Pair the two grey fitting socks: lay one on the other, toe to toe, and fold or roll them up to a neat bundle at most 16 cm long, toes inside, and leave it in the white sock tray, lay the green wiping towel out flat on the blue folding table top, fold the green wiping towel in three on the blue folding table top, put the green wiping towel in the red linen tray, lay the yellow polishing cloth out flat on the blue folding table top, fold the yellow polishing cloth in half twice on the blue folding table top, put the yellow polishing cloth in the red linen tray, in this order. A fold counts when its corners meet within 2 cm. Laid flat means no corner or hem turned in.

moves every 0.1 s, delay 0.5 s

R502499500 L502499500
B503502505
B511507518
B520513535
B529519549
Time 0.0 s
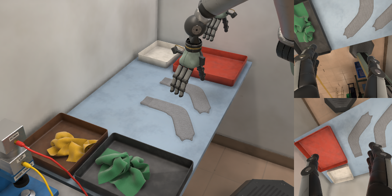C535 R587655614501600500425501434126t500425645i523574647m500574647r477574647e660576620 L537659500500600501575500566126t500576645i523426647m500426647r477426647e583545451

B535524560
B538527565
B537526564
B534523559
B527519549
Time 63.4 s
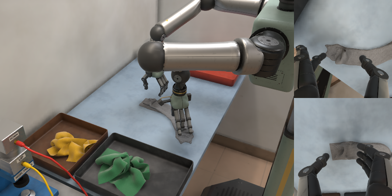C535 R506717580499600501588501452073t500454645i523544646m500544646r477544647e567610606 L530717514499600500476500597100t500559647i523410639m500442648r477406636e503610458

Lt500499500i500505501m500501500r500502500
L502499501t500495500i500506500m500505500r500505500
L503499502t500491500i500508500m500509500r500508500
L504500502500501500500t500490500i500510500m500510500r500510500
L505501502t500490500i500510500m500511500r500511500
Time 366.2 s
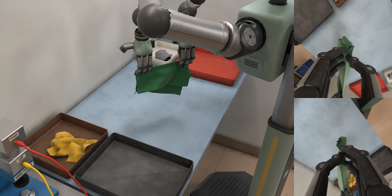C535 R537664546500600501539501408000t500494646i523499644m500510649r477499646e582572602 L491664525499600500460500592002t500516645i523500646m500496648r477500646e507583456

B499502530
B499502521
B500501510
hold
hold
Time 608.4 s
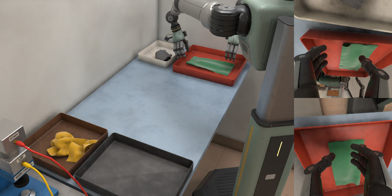C535 R626715668495599490452489413040t500470645i523528646m500528646r477528647e693613647 L556716683536591480548500588083t500552645i523450647m500451647r477451647e544620626

R500495497501501499500t500497500i500503500m500504500r500504500 L502493494500496502500t500496500i500503500m500503500r500503500
R498489496503501498500t500493500i500507500m500507500r500507500 L503486490500493505500t500493500i500507500m500507500r500507500
R497482494504501498500t500490500i500509500m500510500r500510500 L503477486501490508500t500490500i500510500m500510500r500510500
R497479493505502497500e492480498 L505473484501488510500t500501500i500500499m500501500r500501500e468477482
R497478494505502497500i500505500e489473497 L506472484500486510500t500497500i500501500m500501500r500501500
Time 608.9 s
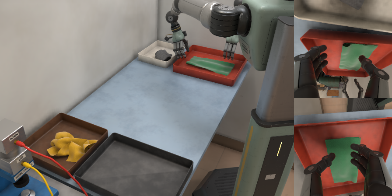C535 R624713667495599491452490413040t500470645i523528646m500528646r477528647e691612647 L556716683536591480548500588083t500552645i523450647m500451647r477451647e544620626

R498479496504502498500m500502500 L506476485500485509500t500502500i500502500m500502500r500502500e485480487
R500484498502502499500e495489498 L504482489500484508500t500497500i500505500m500505500r500505500
R501489499500502499500 L503487492500484506500t500496500i500505500m500505500r500505500
R500490499500503500500 L503489493500483505500t500495500i500504500
R500492498e497492498 L501491492500483506500t500495500
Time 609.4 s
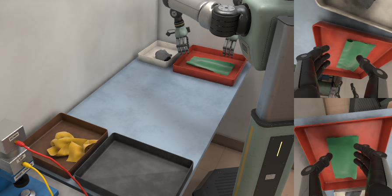C535 R622704664500600499449499414058t500461645i523537646m500537646r477537647e688603646 L557704677526596487529505595072t500546645i523455646m500456647r477456647e526610616

R500490499500502500500 L502488492500484506500t500497500i500502500m500502500r500502500e497492496
R500490498500503500500e496489498 L503488492500484505500t500493499i500504499m500505499r500505499e499487497
R500490499500503500500 L503489492500483505500t500499500i500501500m500501500r500501500
R500490499500502500500 L503490493500483506500m500499500r500499500
R500491499500502500500 L502492492500483506500t500501500e502492500
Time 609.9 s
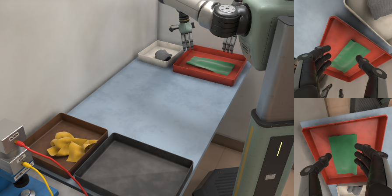C535 R622698664501600500446501416060t500460645i523538646m500538646r477538647e688598645 L558697672516599494498506600063t500542645i523461647m500461647r477461647e520604611

R500491500500503500500 L503492491501483506500i500499500e504487500
R499493500500503500500 L503493491501484506500
R499494499501502500500 L503495492500484505500e506491503
R499496499500502500500 L502496493500483503500e506490503
R500498499500502500500 L502497494500483501500
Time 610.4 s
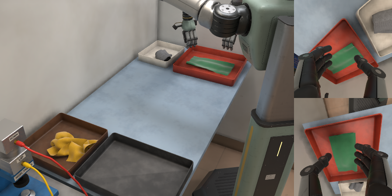C535 R621693664501600500442501419060t500460645i523538646m500538646r477538647e687594645 L559692668507600498466504594059t500539645i523463646m500463647r477463647e518599609

R500499499500502500500 L502498494499482500500
R499498498 L502498495499482500500
R498498498500502500500 L502498494500483500500
R498498498 L502498494500483500500e501496499
R498498498500502501500e496498499 L501497493500482500500e503491499
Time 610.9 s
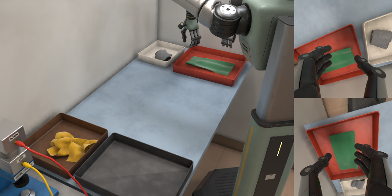C535 R620690664501600500438501421060t500460645i523538646m500538646r477538647e686593644 L560690664500600500438500578059t500539645i523462646m500462647r477462646e519594608

R499498499 L502497493500482500500
R499499499500502500500e494495498 L502498493500482500500
R498499498 L502498493500483500500
R498498498501502500500 L502498493500483500500
R499498498 L502499494500483500500
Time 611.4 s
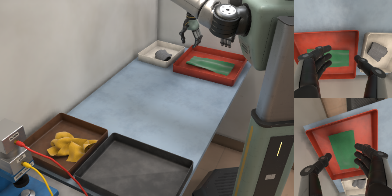C535 R619690664501600500435501424060t500460645i523538646m500538646r477538647e685592644 L560689661500600500413500550059t500539645i523462646m500462647r477462646e518593607

R500499499500501500500 L502499495500486500500
R500499499 L502499496500490500500
R500499499500501500500 L501499497500495500500
hold
L501499499
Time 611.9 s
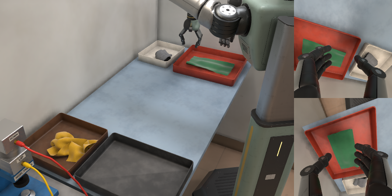C535 R617689663501600501433501426060t500460645i523538646m500538646r477538647e683590643 L561689658500600500403500522059t500539645i523462646m500462647r477462646e516594605

hold
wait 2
L501499500
L501499501e505497503
Re498499499
hold
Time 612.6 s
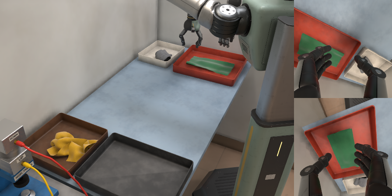C535 R617689664501600501432501427060t500460645i523538646m500538646r477538647e683591643 L561689657501600500401501513059t500539645i523462646m500462647r477462646e515595605

hold
R501500498
B499501502
B497506509
B494512519
L499499497 B490518530
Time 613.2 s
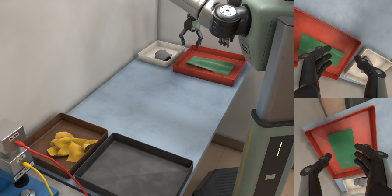C535 R617689664501600501432501427060t500460645i523538646m500538646r477538647e683590643 L561689658501600500401501513059t500539645i523462646m500462647r477462646e516594605

B486524539
B483530548
B480534556
B477538563
B474542569
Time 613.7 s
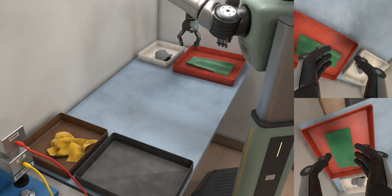C535 R610689661501600500435501424060t500460645i523538646m500538646r477538647e673590642 L554689653500600500400500509059t500539645i523462646m500462647r477462646e508594595

B473544573
B471546578
B470547580
B471547579
B471548580
